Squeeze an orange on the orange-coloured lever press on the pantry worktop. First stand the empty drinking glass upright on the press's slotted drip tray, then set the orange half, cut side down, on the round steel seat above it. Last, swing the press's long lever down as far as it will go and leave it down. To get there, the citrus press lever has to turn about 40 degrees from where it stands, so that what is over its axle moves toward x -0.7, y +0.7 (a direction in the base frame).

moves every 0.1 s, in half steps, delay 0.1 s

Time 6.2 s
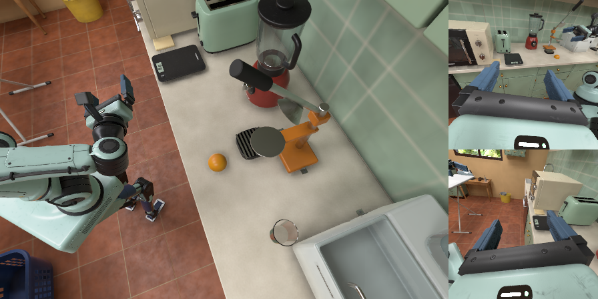C566 R419614348469517593590473535094e367585276 L305613409599514509508509401094e261590331

hold
R506504501500502500500
R514508503497508499460
R530518506494516502460
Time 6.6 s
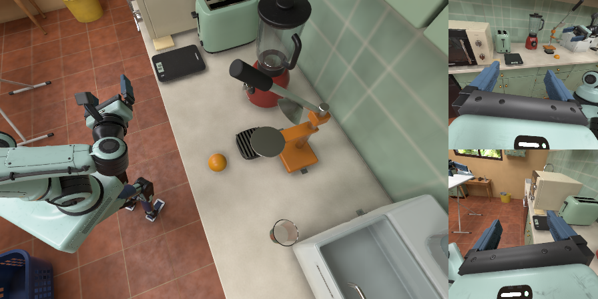C566 R419614348469518593590473535079e367585276 L305613409599514509508509401094e261590331

R548530511489528502460
R565542515485536503460
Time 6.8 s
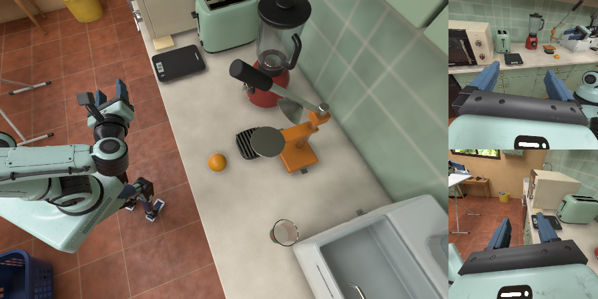C566 R422616348473519594591474532049e367585277 L305613409599514509508509401094e261590331

R578550516483544504467
R584552514482548505500
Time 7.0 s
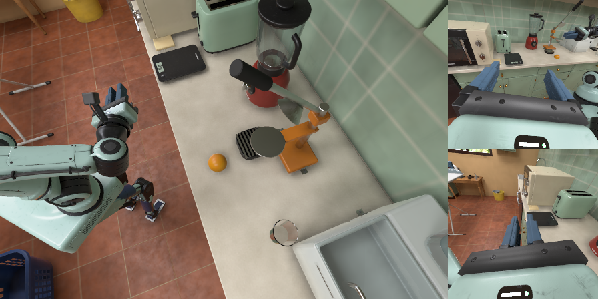C566 R427619350482522596594475524000e367584278 L305613409599514509508509401094e261590331

R586554515483550507500
R585554513483550507500
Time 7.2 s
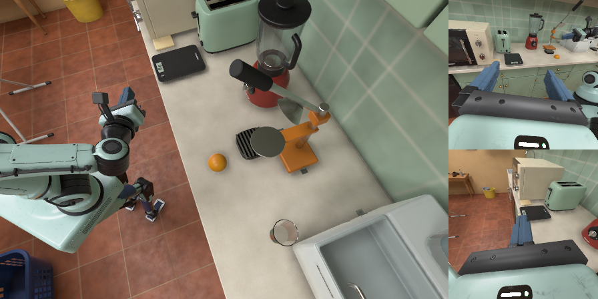C566 R433623351493527596597478513000e367584280 L305613409599514509508509401094e261590331

R585556513484550508500
R587554512484550508500
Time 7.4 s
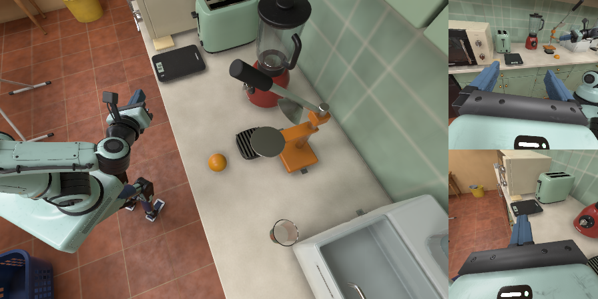C566 R440627352505531595598480501000e367584282 L305613409599514509508509401094e261590331

R586554510485550510500
R584554511485550510500e513496534
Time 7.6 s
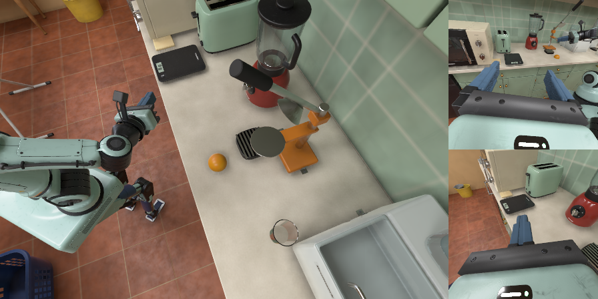C566 R446631353517535592598482489000e368583284 L305613409599514509508509401094e261590331

R584554511486550512500
R583554510486552512500
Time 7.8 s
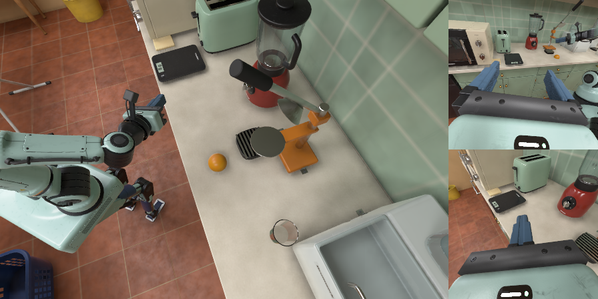C566 R453635354527539588596484477000e370583287 L305613409599514509508509401094e261590331

R583554510487552513500
R582552508487552513500
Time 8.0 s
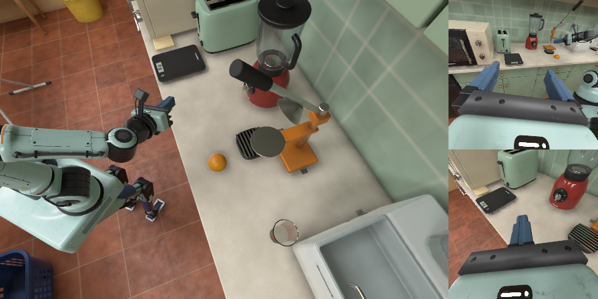C566 R459639355537543582593486465000e372583289 L305613409599514509508509401094e261590331

R582552508490550514500
R579552508490550514500
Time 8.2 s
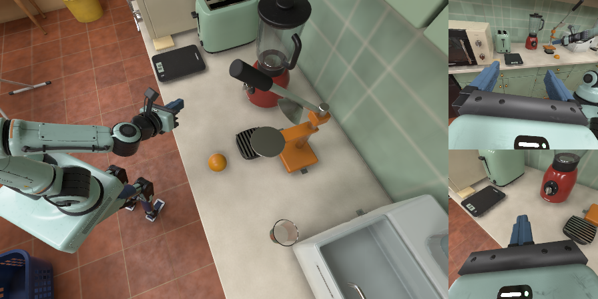C566 R465643355546547575588488454000e375582291 L305613409599514509508509401094e261590331

R579552508491550515500
R577552507491552515500
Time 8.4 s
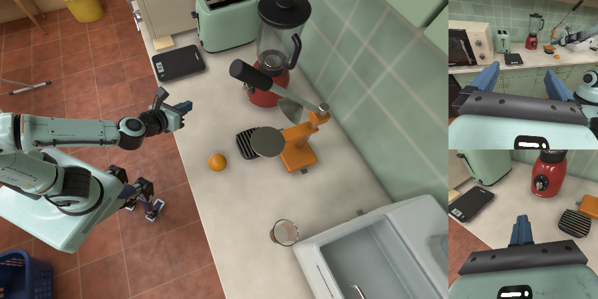C566 R471647356553551567582490443000e379583293 L305613409599514509508509401094e261590331

R577550507494552516500
R577550507494550516500
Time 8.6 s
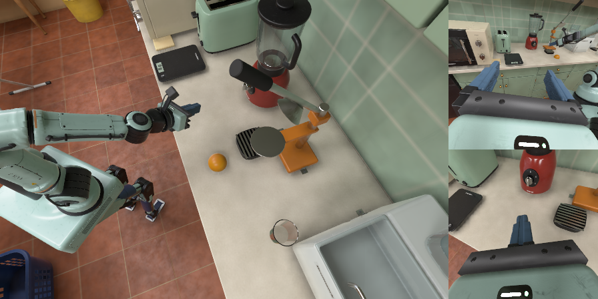C566 R477651356560555558574492433000e385583294 L305613409599514509508509401094e261590331

R577550507496550515500
R577550507497550517500
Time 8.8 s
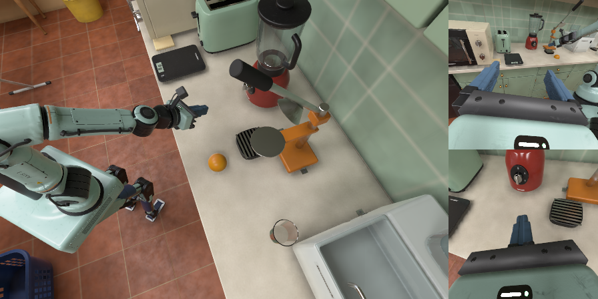C566 R483655357564558549564494424000e391584295 L305613409599514509508509401094e261590331

R575550508497550517500
R572550507497550517500
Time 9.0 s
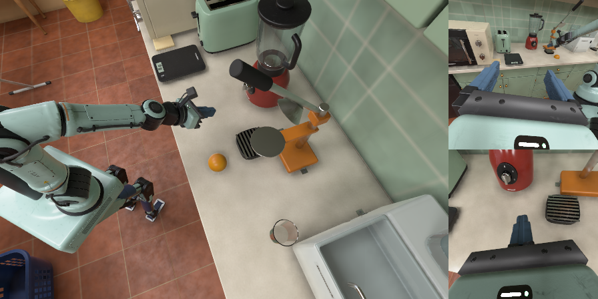C566 R489659357568562540554496416000e399586297 L305613409599514509508509401094e261590331

R569550507499550517500
R565548505498548516500
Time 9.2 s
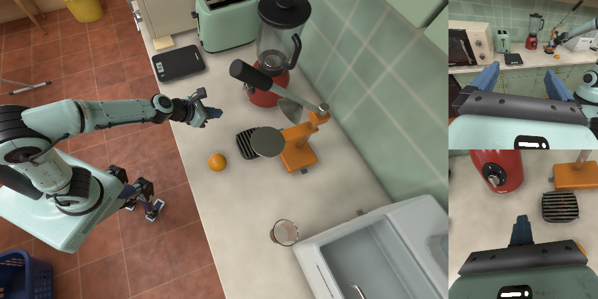C566 R495663358569565531543497410000e406589298 L305613409599514509508509401094e261590331

R558542505500542514500
R547534505501534512500
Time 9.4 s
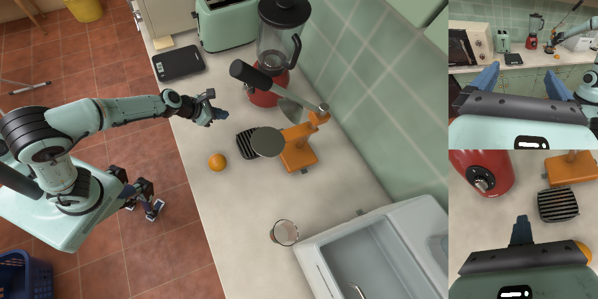C566 R500667358570568522531499405000e413592300 L305613409599514509508509401094e261590331

R533524502500524507500
R521514503501516504500
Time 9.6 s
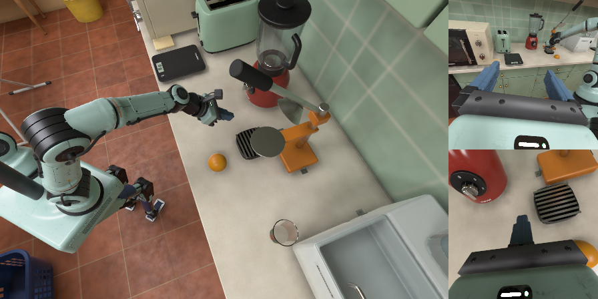C566 R504670359569571515522499402000e418595301 L305613409599514509508509401094e261590331

R511508502
hold
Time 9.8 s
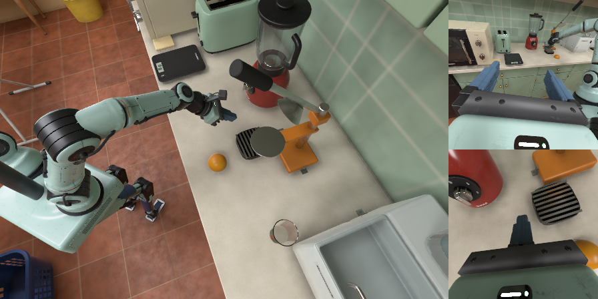C566 R505671359569571512518500402000e420596301 L305613409599514509508509401094e261590331

hold
hold
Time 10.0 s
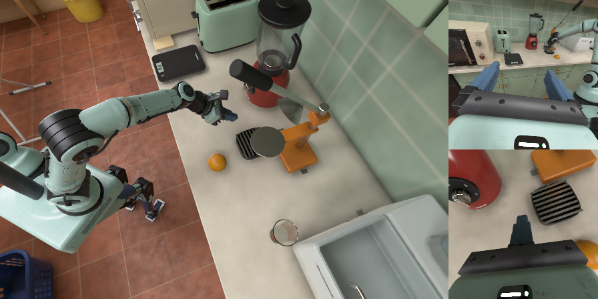C566 R505671359569571512517500401000e420597302 L305613409599514509508509401094e261590331

R502502499
R507510500
R516520499
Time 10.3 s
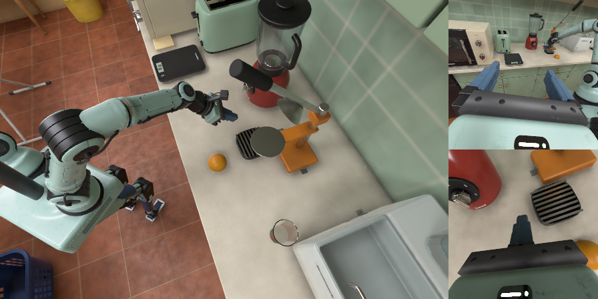C566 R506671359569571512517500401000e420597302 L305613409599514509508509401094e261590331

R531538499
R542554498
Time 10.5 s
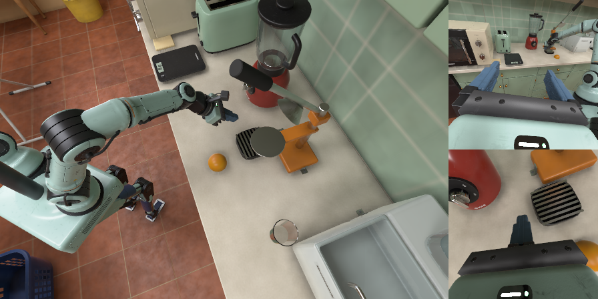C566 R507673359569571512517500401000e422598302 L305613409599514509508509401094e261590331

R550564496
R552566492
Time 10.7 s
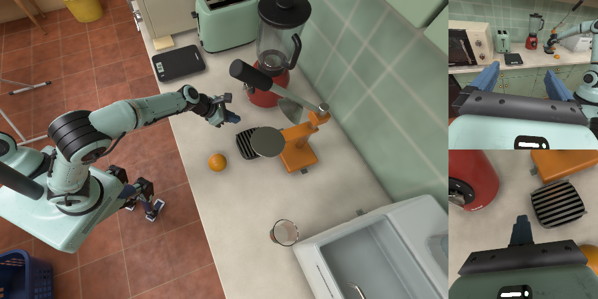C566 R510677359569571512517500401000e426601303 L305613409599514509508509401094e261590331

R546550482
R536532471
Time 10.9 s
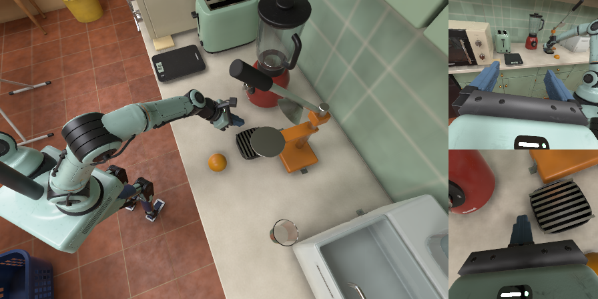C566 R514682358569572512517500401000e429604303 L305613409599514509508509401094e261590331

R527516461
R520506458
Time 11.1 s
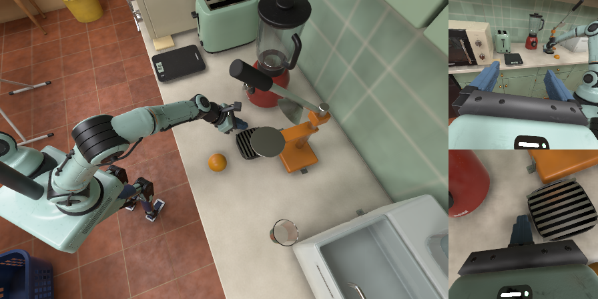C566 R517684356569571512517500401000e430605303 L305613409599514509508509401094e261590331

R516504456
R517500457
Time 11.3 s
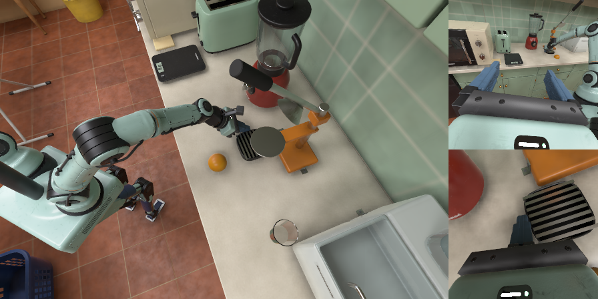C566 R518685353569571512517500401000e430605302 L305613409599514509508509401094e261590331

R515500461
R512500468
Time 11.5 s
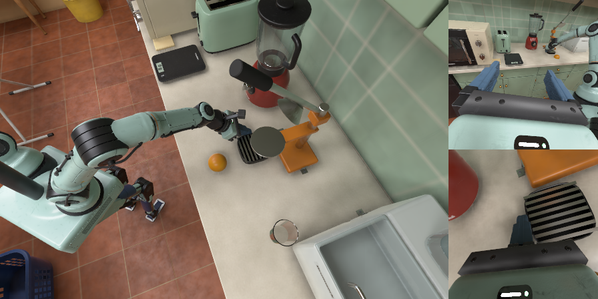C566 R520685350569571512517500401000e430604301 L305613409599514509508509401094e261590331

R509500477
hold
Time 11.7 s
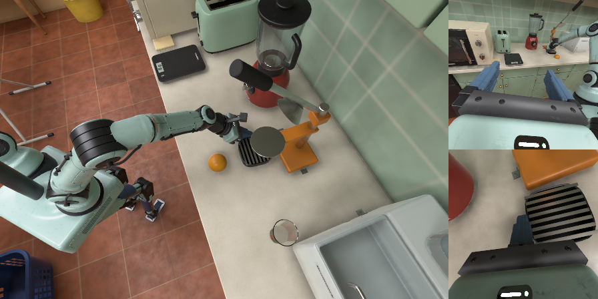C566 R521685347569571512517500401000e430604300 L305613409599514509508509401094e261590331

R503500493
hold
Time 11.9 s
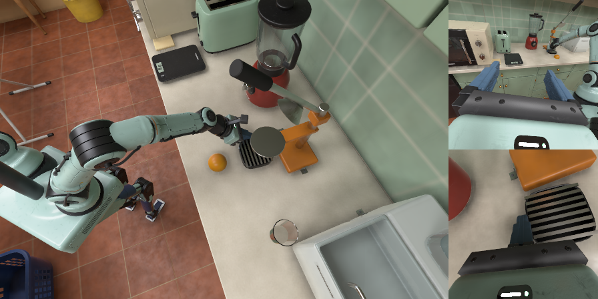C566 R521685346569571512517500401000e430604300 L305613409599514509508509401094e261590331

hold
hold
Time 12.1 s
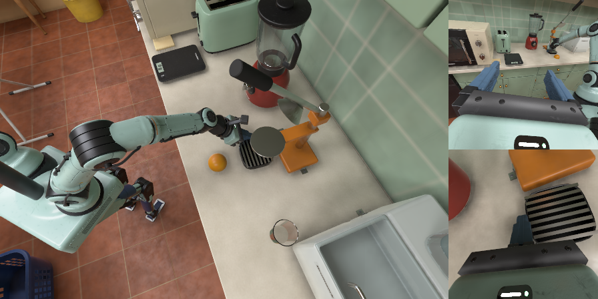C566 R521685346569571512517500401000e430604300 L305613409599514509508509401094e261590331

R491490501
R482476502
R463452503500502500500
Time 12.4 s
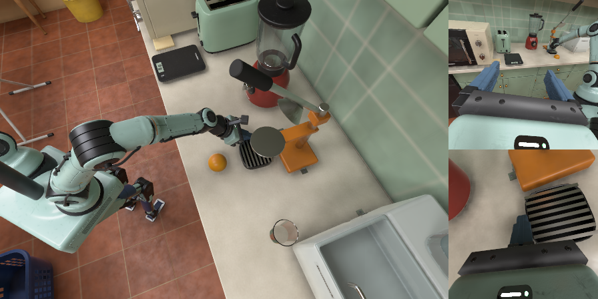C566 R521684346569571512517500401000e429603300 L305613409599514509508509401094e261590331

R450434493501504497500
R452428460501514494500
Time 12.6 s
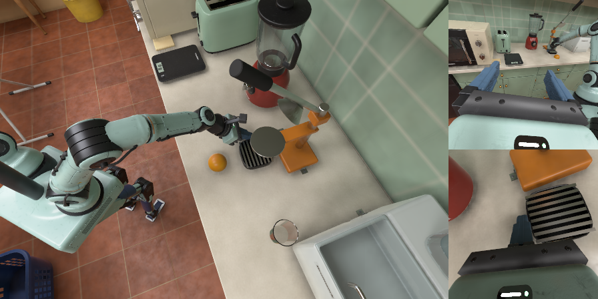C566 R518681346569571512517500401000e425600300 L305613409599514509508509401094e261590331

R465436422501524490540
R486452385501536487540
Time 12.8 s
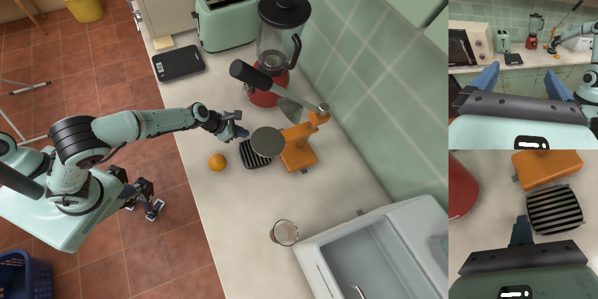C566 R514675344571570510514500401003e419596299 L305613409599514509508509401094e261590331

R502468365500542486540
R514476351501544483540
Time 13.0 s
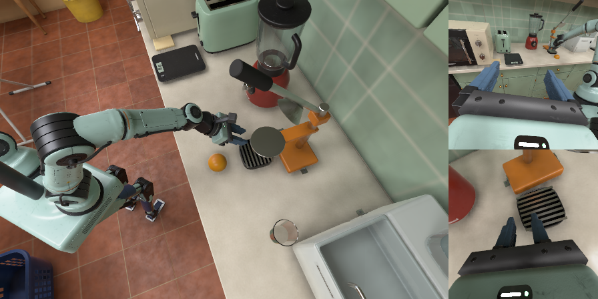C566 R513671335574568503504500400054e415593298 L305613409599514509508509401094e261590331

R521480347498546482536
R526480346497546481500
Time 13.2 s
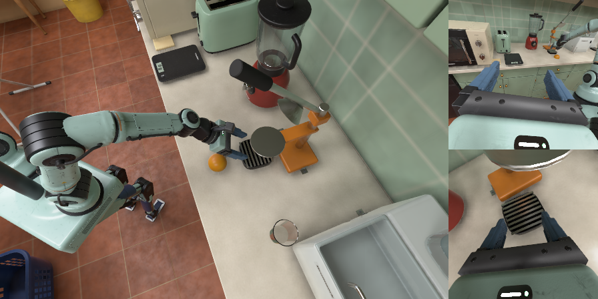C566 R514670323576564494493500400093e413592297 L305613409599514509508509401094e261590331

R528480347495548482500
R533480346495548482500
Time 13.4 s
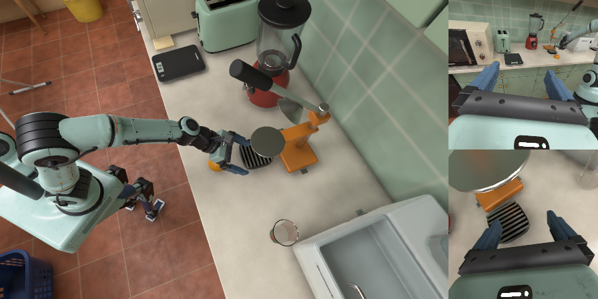C566 R516668312578560484480500402094e412592296 L305613409599514509508509401094e261590331

R534480348493548483500
R538482350492546481500
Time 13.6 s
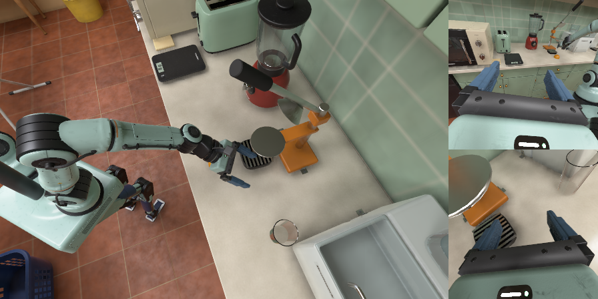C566 R518667300578557474468500405094e414592296 L305613409599514509508509401094e261590331

R538482355491546482500
R538484369492542484500
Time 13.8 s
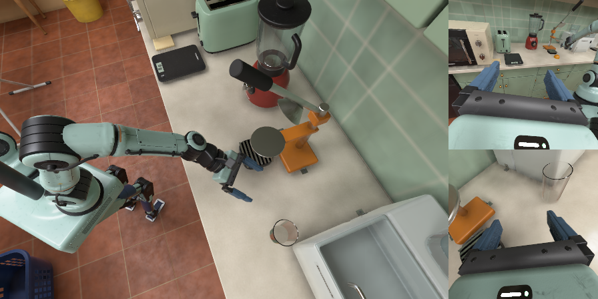C566 R521665289577552463457500410094e416594295 L305613409599514509508509401094e261590331

R533486387491536487500
R526488416493526490500
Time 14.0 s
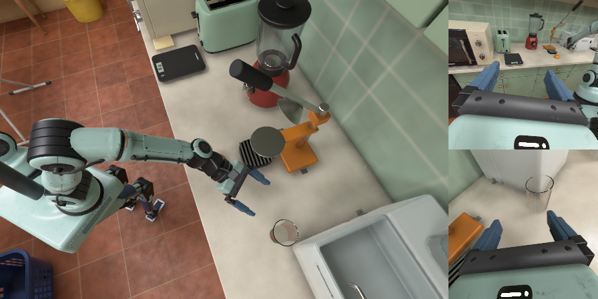C566 R524664279574548454447500415094e419596294 L305613409599514509508509401094e261590331

R516492441496518493500
R510494465498512497500
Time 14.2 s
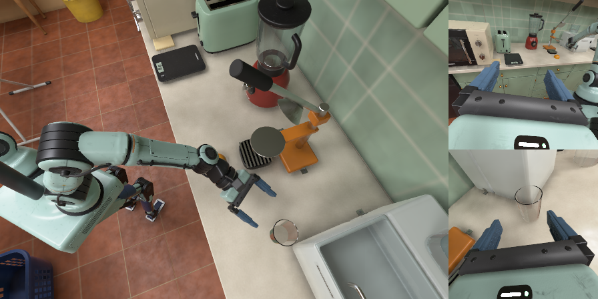C566 R526663272572545448441500419094e421597294 L305613409599514509508509401094e261590331

hold
hold
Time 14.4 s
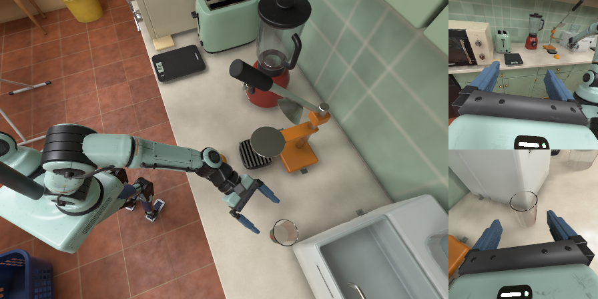C566 R527663269571544445439500421094e422598294 L305613409599514509508509401094e261590331

hold
hold
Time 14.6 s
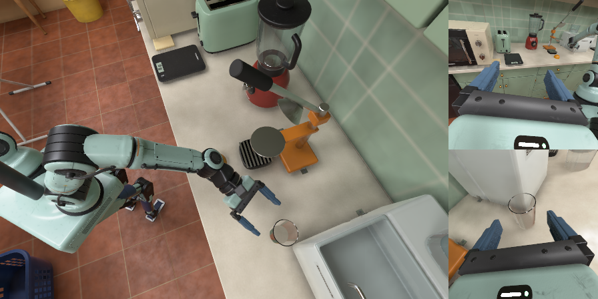C566 R527663269570544444438500422094e422598294 L305613409599514509508509401094e261590331

R507506496
R516514487
R531528475
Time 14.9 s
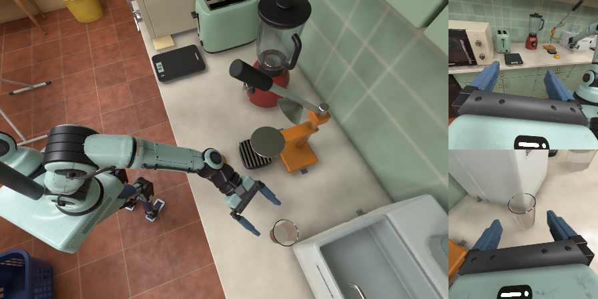C566 R527663268570544444438500422094e423598293 L305613409599514509508509401094e261590331

R546538465e544536483
R555548456
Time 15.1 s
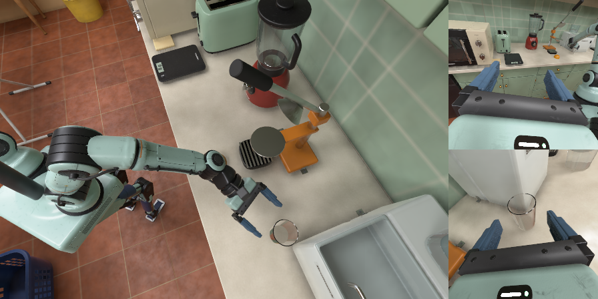C566 R530665267570544444438500422094e426601293 L305613409599514509508509401094e261590331

R561552450
R559548451
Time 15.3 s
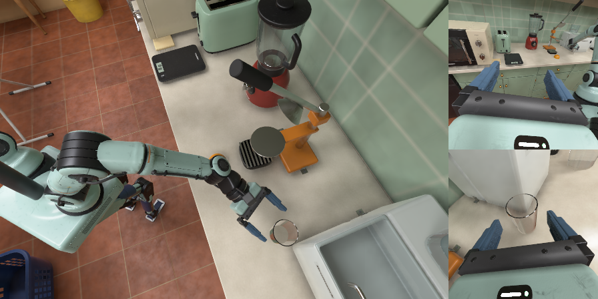C566 R534669263570545444438500422094e430604291 L305613409599514509508509401094e261590331

R555540456
R543528464
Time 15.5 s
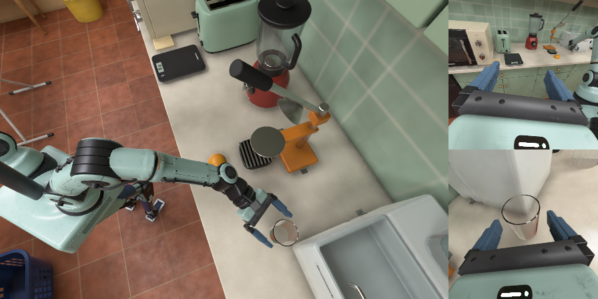C566 R539673259570545444438500422094e434609289 L305613409599514509508509401094e261590331

R531518475
R519508485
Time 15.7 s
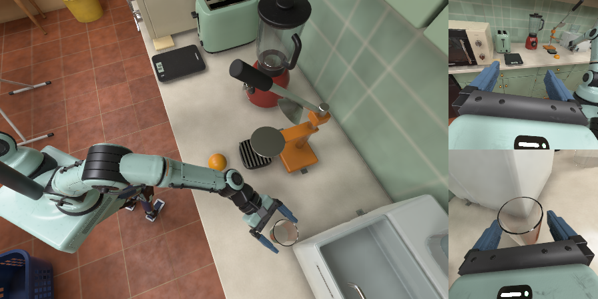C566 R542675257570545444438500422094e437611288 L305613409599514509508509401094e261590331

hold
R505502497
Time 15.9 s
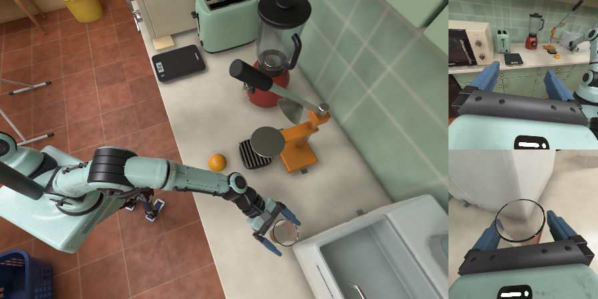C566 R543675256570545444438500422094e437612288 L305613409599514509508509401094e261590331

hold
hold
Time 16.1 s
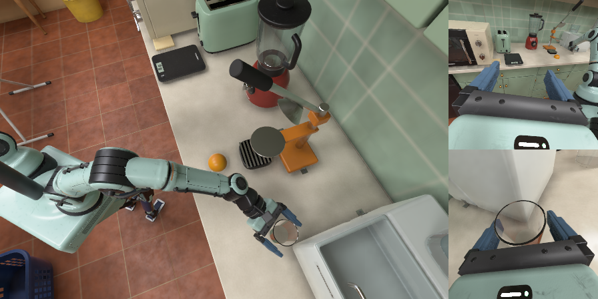C566 R544675255570544444438500422094e437612288 L305613409599514509508509401094e261590331

R500500500500500500460
R500500500500500500460
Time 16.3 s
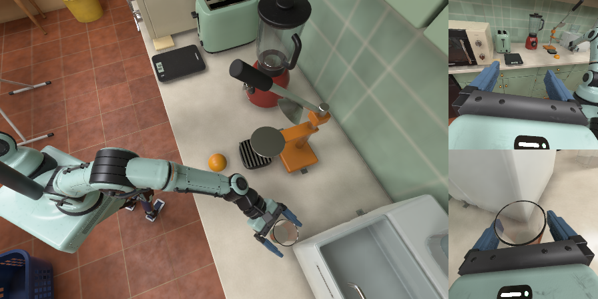C566 R544676255570544444438500422089e437612288 L305613409599514509508509401094e261590331

R498500501500500500460
R498500501500500500490
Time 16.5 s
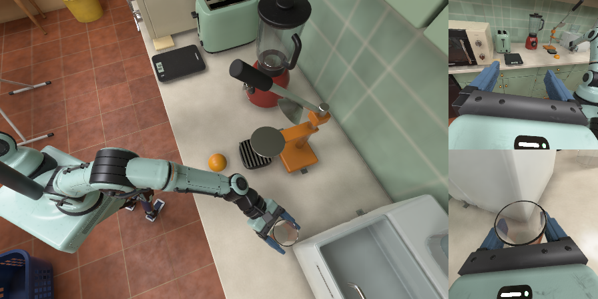C566 R544675255570544444438500422073e437612288 L305613409599514509508509401094e261590331

R498500501500500500490
R500500500500500500490
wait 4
R500486500
R497472502
